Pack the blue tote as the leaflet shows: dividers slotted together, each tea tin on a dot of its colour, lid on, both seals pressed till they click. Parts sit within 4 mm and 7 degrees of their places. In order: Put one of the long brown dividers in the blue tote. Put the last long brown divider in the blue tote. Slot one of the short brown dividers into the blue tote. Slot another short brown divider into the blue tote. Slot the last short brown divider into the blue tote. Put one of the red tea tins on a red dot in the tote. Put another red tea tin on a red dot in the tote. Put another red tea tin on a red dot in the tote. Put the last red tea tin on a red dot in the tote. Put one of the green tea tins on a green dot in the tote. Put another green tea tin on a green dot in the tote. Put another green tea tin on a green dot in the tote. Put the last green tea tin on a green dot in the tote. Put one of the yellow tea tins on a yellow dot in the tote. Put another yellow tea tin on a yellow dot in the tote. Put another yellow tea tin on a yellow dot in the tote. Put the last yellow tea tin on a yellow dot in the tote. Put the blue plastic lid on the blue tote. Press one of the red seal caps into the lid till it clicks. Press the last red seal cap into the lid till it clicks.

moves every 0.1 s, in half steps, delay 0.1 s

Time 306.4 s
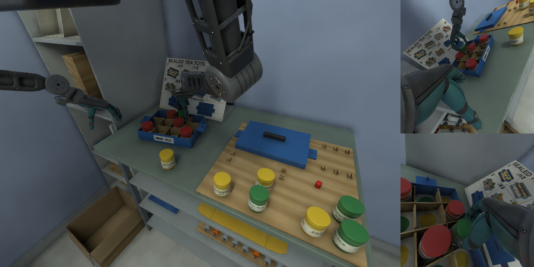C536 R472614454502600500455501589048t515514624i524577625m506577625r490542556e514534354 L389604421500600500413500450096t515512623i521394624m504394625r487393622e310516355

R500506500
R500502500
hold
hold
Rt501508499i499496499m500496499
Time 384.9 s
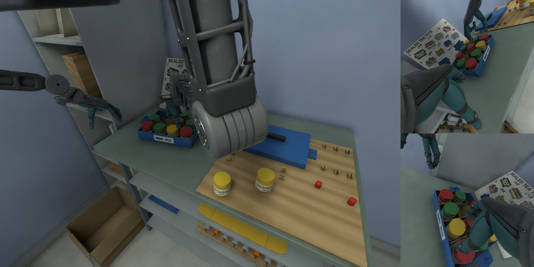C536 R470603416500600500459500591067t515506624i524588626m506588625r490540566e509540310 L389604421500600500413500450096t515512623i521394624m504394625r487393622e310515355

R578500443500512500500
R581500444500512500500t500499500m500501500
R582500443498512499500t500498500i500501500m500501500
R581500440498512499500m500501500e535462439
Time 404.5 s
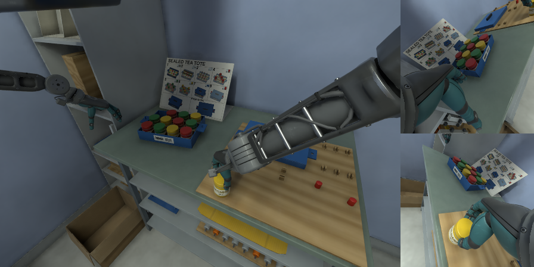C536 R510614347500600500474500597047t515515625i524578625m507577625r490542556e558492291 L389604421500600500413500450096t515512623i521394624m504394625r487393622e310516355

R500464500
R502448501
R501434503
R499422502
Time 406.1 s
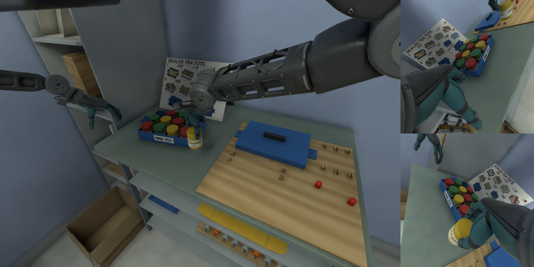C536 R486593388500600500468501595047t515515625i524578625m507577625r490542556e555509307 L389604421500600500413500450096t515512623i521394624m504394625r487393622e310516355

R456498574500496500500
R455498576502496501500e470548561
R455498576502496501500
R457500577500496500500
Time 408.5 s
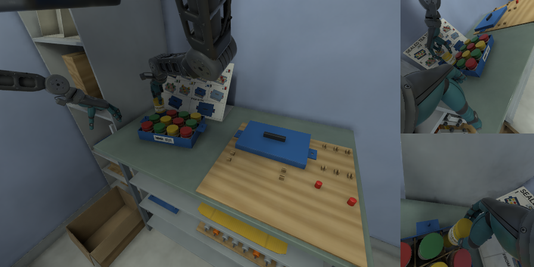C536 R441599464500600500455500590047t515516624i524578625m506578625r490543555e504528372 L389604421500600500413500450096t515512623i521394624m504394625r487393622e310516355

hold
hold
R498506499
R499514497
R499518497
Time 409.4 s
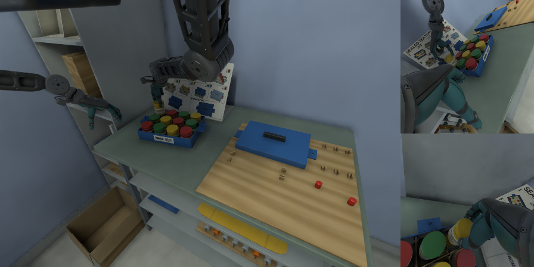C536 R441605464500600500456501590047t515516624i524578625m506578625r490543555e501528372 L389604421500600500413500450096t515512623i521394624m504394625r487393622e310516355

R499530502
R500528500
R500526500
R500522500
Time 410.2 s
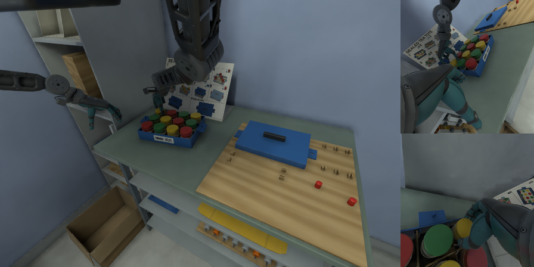C536 R440615464500600500455500590047t515516624i524578625m506578625r490543555e495528373 L389604421500600500413500450096t515512623i521394624m504394625r487393622e310516355

hold
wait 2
R500502500t500508499i499496499m500497499
Rt500499500i500499500m500499500
Rt500498500i500502500m500502500
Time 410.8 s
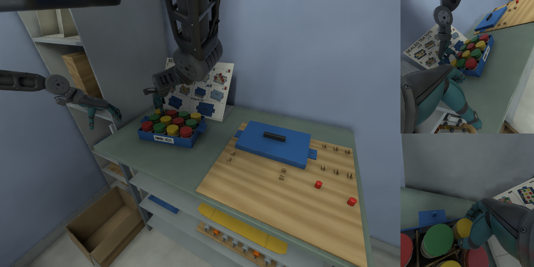C536 R440615464500600500455500590048t515515624i524578625m506578625r490543555e495528373 L389604421500600500413500450096t515512623i521394624m504394625r487393622e310516355

Rt500496500i500505500m500505500
Rt500492500i500510500m500510500r500499503
Ri500508500r500499505
Rt500495500r500499506
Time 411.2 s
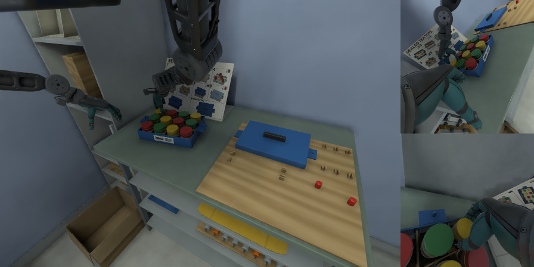C536 R440615464500600500455500590062t515509624i524585625m506585625r490543557e495528373 L389604421500600500413500450096t515512623i521394624m504394625r487393622e310516355

Rt500499500i500501500m500501500r500499505
Rr500499505
Rr500499504
Rr500499503
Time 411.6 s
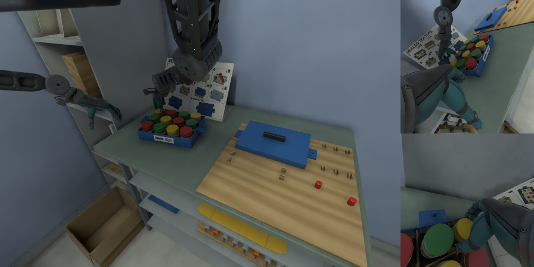C536 R440615464500600500455500590067t515506624i524588625m506587625r490541564e495528373 L389604421500600500413500450096t515512623i521394624m504394625r487393622e310516355

hold
hold
R500484500e515498501
R500468500
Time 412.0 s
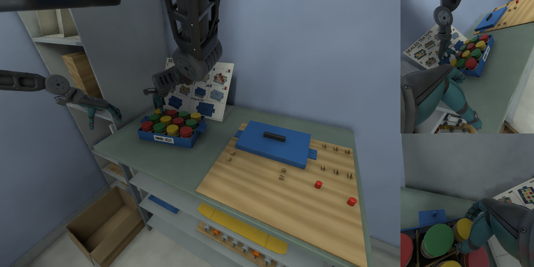C536 R440614464500600500456500590067t515506624i524588625m506587625r490540566e496528373 L389604421500600500413500450096t515512623i521394624m504394625r487393622e310516355

R504452500
R509444496500502500500t500502500i500499500
R537456485500508500500t500506500i499497500m500497500r500500499
R566476470500514500500t500501500i499500500m501500500r500500501
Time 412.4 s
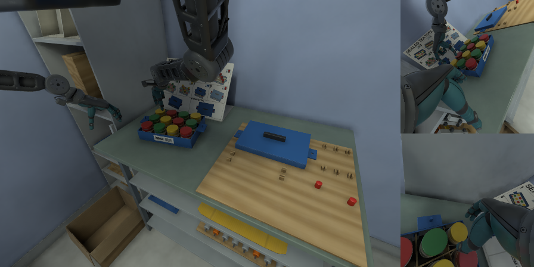C536 R444604463500600500458500591064t515508624i524587625m506587625r490540566e505529370 L389604421500600500413500450096t515512623i521394624m504394625r487393622e310516355

R588494459500518500500t500505500i500497500m500497500r500500499
R593500457500520500500t500501500i500499500m500499500r500500501
R594502459499520502500t500505500i500497500m500497500r500500499e566504443
R594502459500520500500t500499500i500499500m500499500r500500501
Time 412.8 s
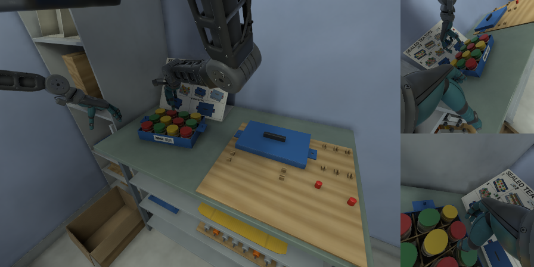C536 R463603454500600500471500596058t515511624i523585625m506585625r490540566e519531357 L389604421500600500413500450096t515512623i521394624m504394625r487393622e310516355

R596500460498520499500t500504500i500497500m500498500r500500499
R593502457498520499500t499500500i500499500m500499500r500500501
R594502459500520500500t500505500i500498500m500497500r500500499
R594502459500520500500t500499500i500498500r500500501
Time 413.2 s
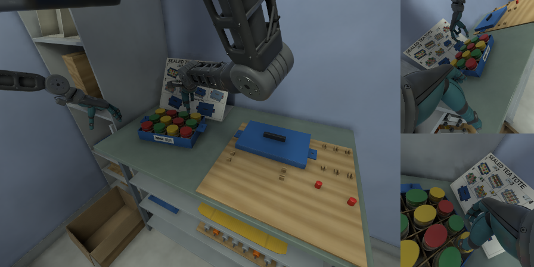C536 R483603445500600500486500599054t515514624i523583625m506583625r490540566e531531345 L389604421500600500413500450096t515512623i521394624m504394625r487393622e310516355

R595500462500520500500t500504500r500500499e547482450
R595500462500520500500t500499500i500497500m500498500r500500501
R596502459500520500500t500504500i500498500r500500499
R596502459500522500500t500500499i500498500m500497500r500500501
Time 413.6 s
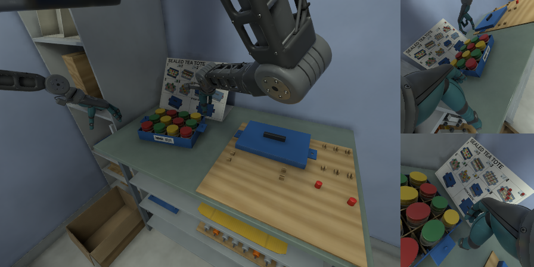C536 R504603436500600500501500600050t515515624i523580625m506580626r490540566e540526333 L389604421500600500413500450096t515512623i521394624m504394625r487393622e310516355

R594500459500522500500t500504500i500498500r500500499
R593500461498520499500t500499500i501500500m500499500r500500501
R594502459498520499500t500504500i500498500m500498499r500500499e535466461
R595502458500520500500t500501500i500497500m500498500r500500501
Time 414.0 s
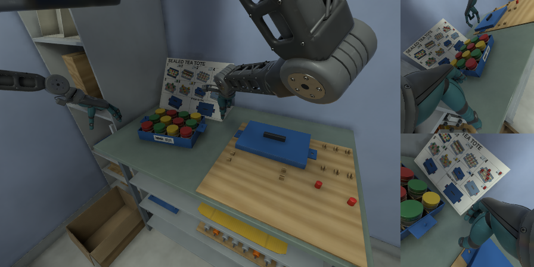C536 R524603428500600500516500599046t515517624i524578625m506578625r490540566e548520324 L389604421500600500413500450096t515512623i521394624m504394625r487393622e310515355

R595500458500520500500t500504500i500498500m500498500r500500499
R595500458500520500500t500500501i500497500m500498500r500500501
R596500460500520500500t500504500r500500499
R596502460500520500500t500499500i500499500m501500500r500500501
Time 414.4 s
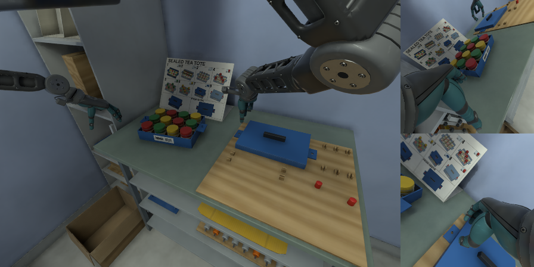C536 R545603419499600500531500595040t515520625i524575625m506575625r490540566e553513316 L389604421500600500413500450096t515512623i521394624m504394625r487393622e310515355

R596502460500520500500t500505499i500498500m500497500r500500499
R594502459500520500500t499500500i500499500m500501500r500500501
R589502459499520497500t500505500i500498500m500498500r500500499e519470485
R580506466499518497500t500499500r500500501
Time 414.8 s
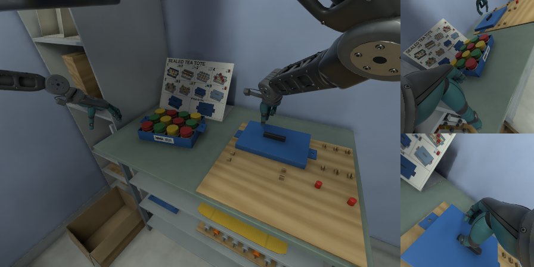C536 R562603411499600500543500590037t515522624i524574625m506575625r490540566e556508312 L389604421500600500413500450096t515512623i521394624m504394625r487393622e310515355

R554524477500512500500m500498500
R527542487500506500500
R507544495500502500500
R503532499
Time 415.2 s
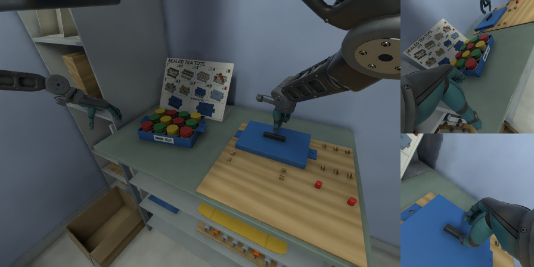C536 R572611407500600500550500587036t515522624i524572625m506573625r490540566e556509312 L389604421500600500413500450096t515512623i521394624m504394625r487393622e310516355

R502516501
hold
hold
hold
R500510500t500503500i500498500m500499500r500500499
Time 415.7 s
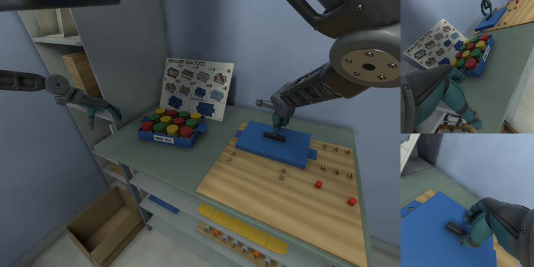C536 R573613407500600500550500587036t515522624i524572625m506573625r490540566e555511312 L389604421500600500413500450096t515512623i521394624m504394625r487393622e310516355

R500522500t501507499i500496499m500497499r500500497
R497526501t500503500i500498500m500499500r500500499
R499524502t500507499i500496499m500496499r500500499
R502520501t500499500i500501500m500500501r500500502
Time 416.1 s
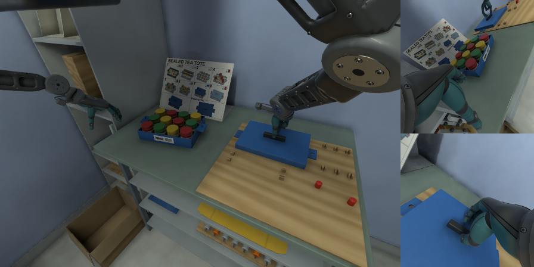C536 R572617407500600500550500587029t515526624i524570625m506571625r490540565e553514314 L389604421500600500413500450096t515512623i521394624m504394625r487393622e310516355

R502516501t500504500i500498500m500498500r500501500
R500510500t500496501i500502501m500500501r500500501
Rt500496501
Ri500501500
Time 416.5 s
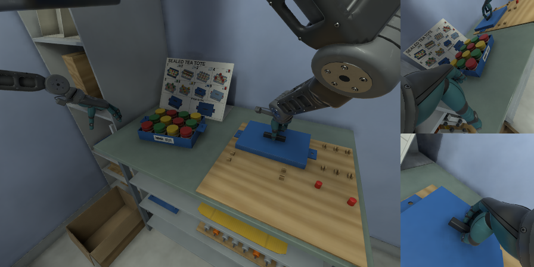C536 R572620407500600500550500587027t515527624i524569625m506569625r490541565e551515315 L389604421500600500413500450096t515512623i521394624m504394625r487393622e310516355

Rt500505500i500495500m500495500
Rt500505500
Rt500506500i500495500m500494500
Rt500504500i500495500m500495500
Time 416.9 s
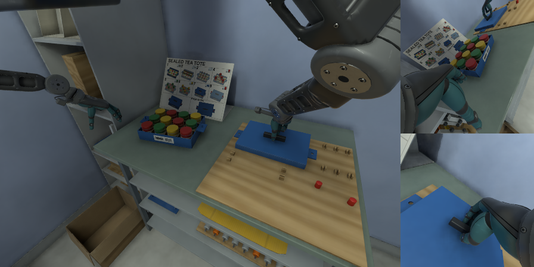C536 R572620407500600500550500587022t515529624i524565626m506565625r490540566e551515315 L389604421500600500413500450096t515512623i521394624m504394625r487393622e310516355

Rt500504500i500495500m500495500
Rt500505500i500495500m500494500
Rt500499500i500494500m500494500
Ri500496500m500499500
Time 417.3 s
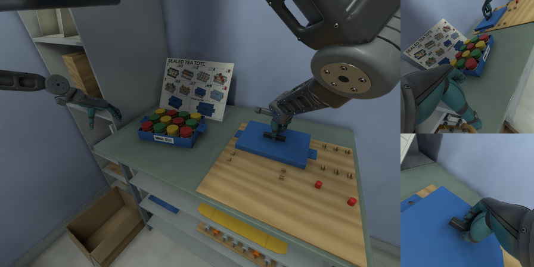C536 R572620407500600500550500587014t515532625i524560626m506560626r490540566e552515315 L389604421500600500413500450096t515512623i521394624m504394625r487393622e310515355

Rt501515496i499494498m500494497r500500499
Rt503529489i498490495m499489494r500500497
Rt504538482i497485493m499485491
Rt504535483r500500497
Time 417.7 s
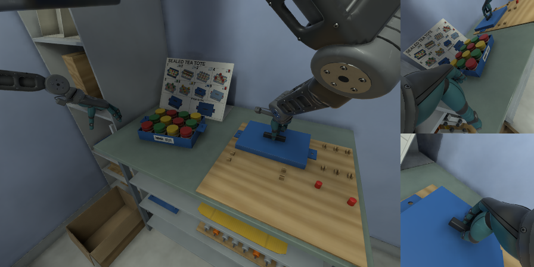C536 R572620407500600500550500587011t515533624i524558625m506558625r490540564e551515315 L389604421500600500413500450096t515512623i521394624m504394625r487393622e310516355

Rt504535483i497483493m499483491r500500497
Rt504534484
Ri496483493r500500497
R500498500
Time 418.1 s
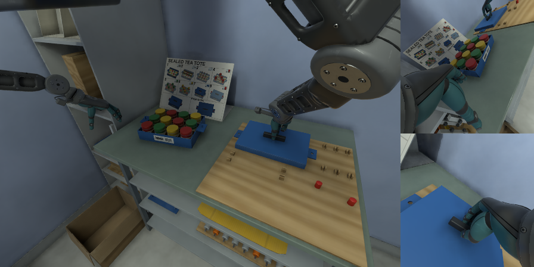C536 R572620407500600500550500587010t517534624i526558625m510558625r490540561e551516315 L389604421500600500413500450096t515512623i521394624m504394625r487393622e310516355

R500488500r500501497
R500474500
R502462501
R502454501r500501499
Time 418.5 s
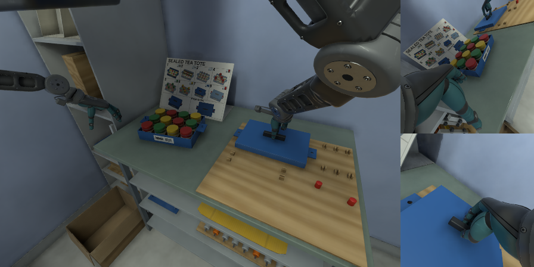C536 R572617407500600500550500587010t517534624i524559625m510558625r490541557e553513313 L389604421500600500413500450096t515512623i521394624m504394625r487393622e310515355

R501446503
R499440502
R493434501r499501499
R479438501
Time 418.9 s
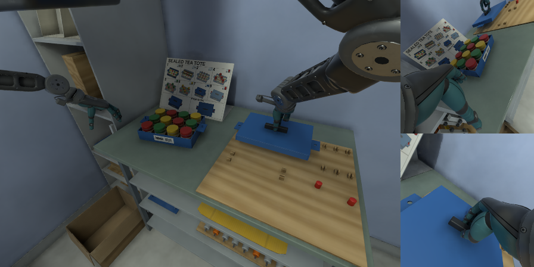C536 R572605407500600500550500587010t516534624i524558625m510558625r490542557e558505310 L389604421500600500413500450096t515512623i521394624m504394625r487393622e310515355

R456458503500498500500
R438480503500496500500e501496494
R427490504499496502500
R428492502500496500500
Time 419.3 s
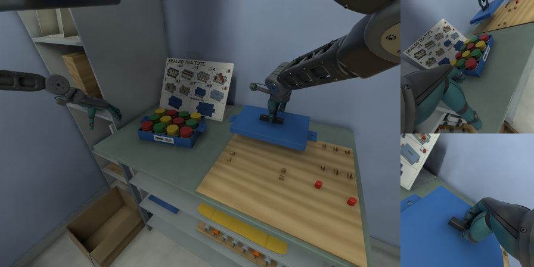C536 R562598407500600500548500588010t516534624i524558625m510558625r489543556e559503308 L389604421500600500413500450096t515512623i521394624m504394625r487393622e310516355

R428494502500496500500
R429494503500494500500t504535483i497484493m495482490
R431492504
R429492503500496500500
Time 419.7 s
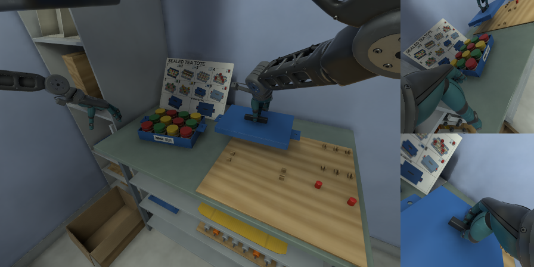C536 R547596408500600500545500589010t517534624i525558625m510558625r489543556e556508306 L389604421500600500413500450096t515512623i521394624m504394625r487393622e310516355

R427494504499496502500
R429494507499494502500
R432494515e478532513
R431498522500496500500
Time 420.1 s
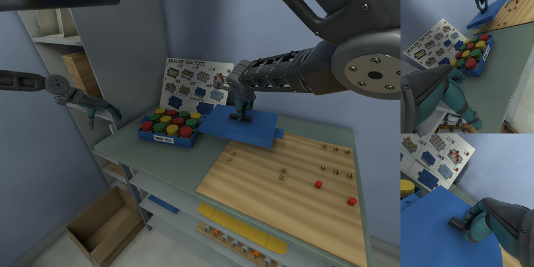C536 R531595409500600499542501591010t516534624i525558625m510558625r489543556e551514308 L389604421500600500413500450096t515512623i521394624m504394625r487393622e310516355

R430498528
R432498529500496500500
R434498530
R436498531500498500500e464536531
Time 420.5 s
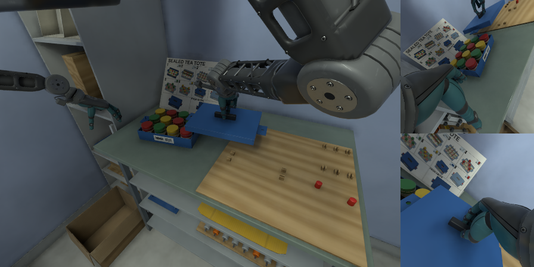C536 R516595415500600499540501592010t517534624i525558625m510558625r489543556e543523313 L389604421500600500413500450096t515512623i521394624m504394625r487393622e310516355

R434500530502496501500
R436498531
R437500529500498500500
R434500530500496500500t505535483i496485494m495481490
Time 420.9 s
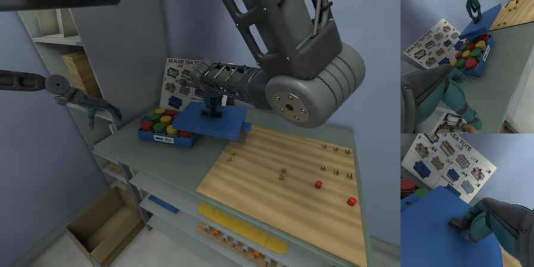C536 R503595421500600500538500592010t517534624i525558625m510558625r489543556e534531319 L389604421500600500413500450096t515512623i521394624m504394625r487393622e310516355

R433500531e461526539
R434500530500498500500
R434498530500496500500t506535483m499484491
R434498530i497483493m500486493
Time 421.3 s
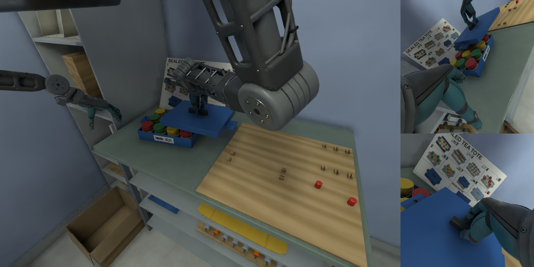C536 R488596427500600500536500593010t518533624i524559626m505557625r489543556e525536327 L389604421500600500413500450096t515512623i521394624m504394625r487393622e310516355

R436498531500498500500
R434498530500496500500t503535483m502488494
R434498530
R437498529502498501500t502535483m501486493e458506539
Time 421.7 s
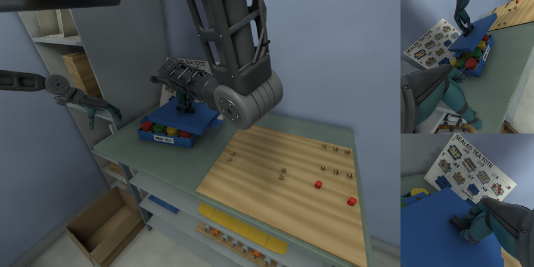C536 R474596434500600499534500594010t518534624i524559626m505557625r489543556e515539335 L389604421500600500413500450096t515512623i521394624m504394625r487393622e310516355

R440498526502498501500
R448500523500496500500m498484491
R457510519
R471518514
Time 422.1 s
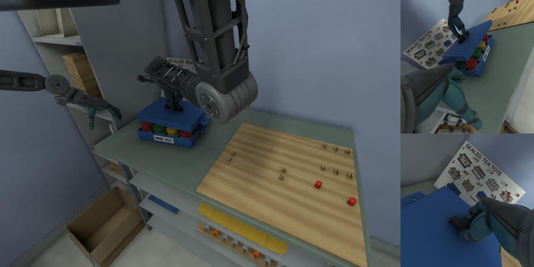C536 R462596439500600500532500595010t518534624i525559626m505558625r489543556e507540342 L389604421500600500413500450096t515512623i521394624m504394625r487393622e310516355

R486522506t502535483m502486493
R495520502
hold
R500502500
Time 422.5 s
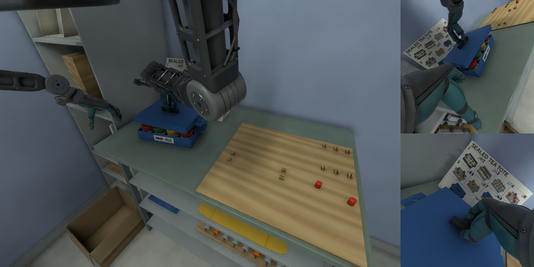C536 R459601440500600500532500595010t517534624i524559626m506558626r489543556e504540343 L389604421500600500413500450096t515512623i521394624m504394625r487393622e310516355

Rt501534484m499484491
hold
hold
R500500500
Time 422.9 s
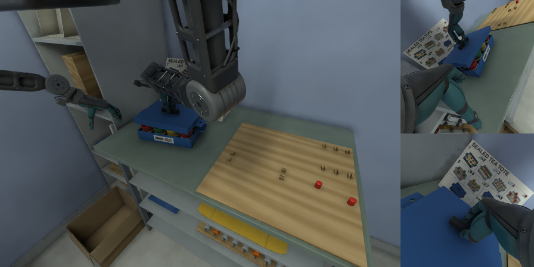C536 R459601440500600500532500595010t517534624i525559626m507558626r489543556e504540343 L389604421500600500413500450096t515512623i521394624m504394625r487393622e310515355

R500502500500498500500
R500502500501496498500
R499502502502496496500
R500504500504496497500
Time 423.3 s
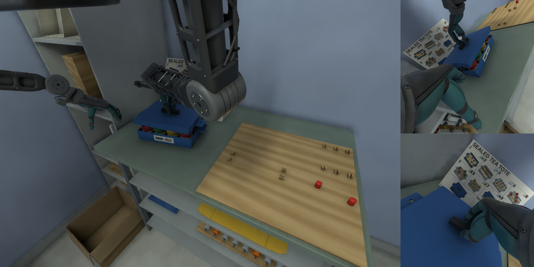C536 R459602440501600500530499595010t517534624i525559626m507558626r489543556e504540343 L389604421500600500413500450096t515512623i521394624m504394625r487393622e310515355

R500504500503496499500
R503504499501496498500
R500502500501496498500
hold
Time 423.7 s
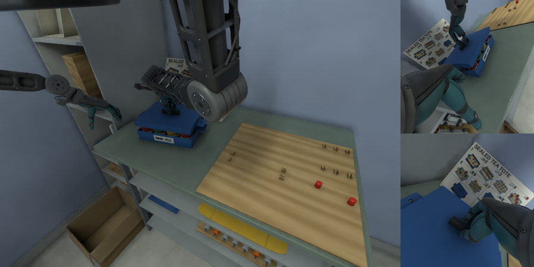C536 R459603440503600502527498596010t517534624i525559626m507558626r489543556e505540343 L389604421500600500413500450096t515512623i521394624m504394625r487393622e310515355

R500500500501498498500
hold
hold
hold
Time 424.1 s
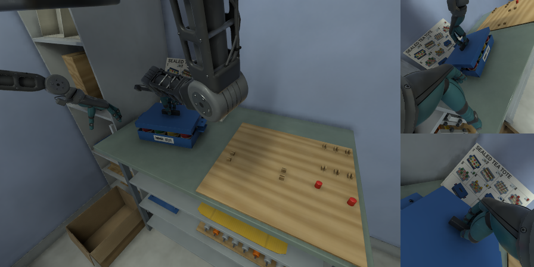C536 R459603440504600502526497597010t517534624i525559626m507558626r489543556e505540343 L389604421500600500413500450096t515512623i521394624m504394625r487393622e310515355

hold
hold
hold
R500500500
hold
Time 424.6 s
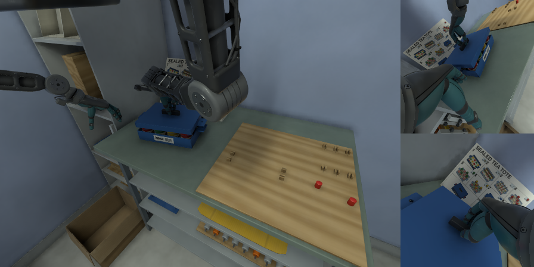C536 R459603440504600502526497596010t517534624i525559626m507558626r489543556e505540343 L389604421500600500413500450096t515512623i521394624m504394625r487393622e310515355

R500500500499502502500
hold
R499500502500502500500
hold
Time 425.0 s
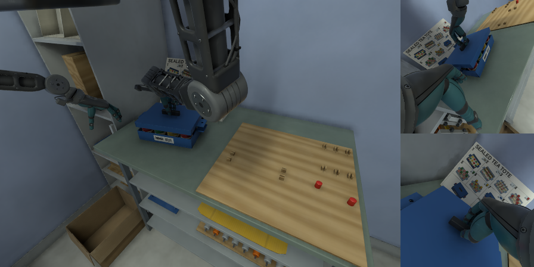C536 R459604440503600502527497596010t517534624i525559626m507558626r489543556e505540343 L389604421500600500413500450096t515512623i521394624m504394625r487393622e310515355

hold
R500500500500502500500
Rt500534484
hold
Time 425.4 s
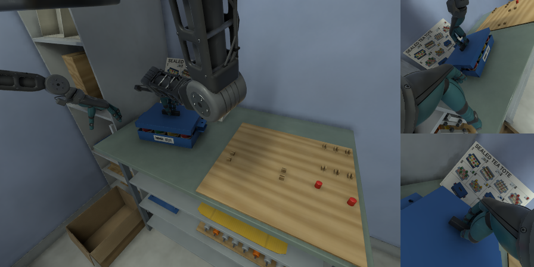C536 R459604441503600502528497596010t517534624i525559626m507558626r489543556e504540343 L389604421500600500413500450096t515512623i521394624m504394625r487393622e310515355

hold
hold
hold
hold
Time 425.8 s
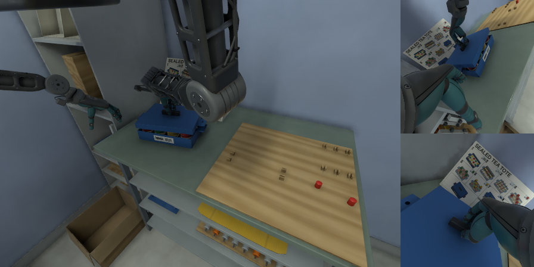C536 R459604441503600502528497596010t516534624i525558625m508559626r489543556e504540343 L389604421500600500413500450096t515512623i521394624m504394625r487393622e310515355

hold
hold
hold
hold
hold
hold
hold
hold
hold
hold
Rt503533484m498482490
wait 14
Rt502526489i497488495m497486493
R500496500t500509498i499496499m499495498
R500494500t500501500i500499500m500499500
R500494500t500501500i500499500m501500500
hold
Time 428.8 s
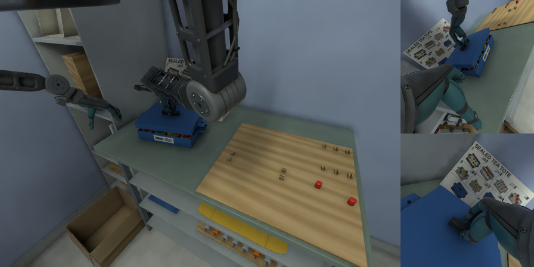C536 R459603440503600502528497596013t516531625i525559626m508559626r489543556e504540343 L389604421500600500413500450096t515512623i521394624m504394625r487393622e310515355

R499496502500502500500
Rt500503499m500498499
R499498502500502500500t500504499
R500500500500502500500m500497499
